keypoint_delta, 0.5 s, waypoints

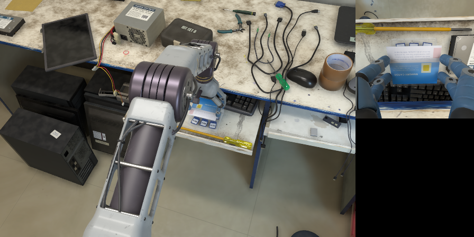R 12 962 747, 0 100 0, -94 0 34, 88, tips 18 -52 147, 18 53 147, -18 53 147, -18 -54 147. Camera 1038, -7 81 59, 100 9 0

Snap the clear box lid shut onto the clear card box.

R501530500486500505514500495t500516500i500474499m500474499r500527499
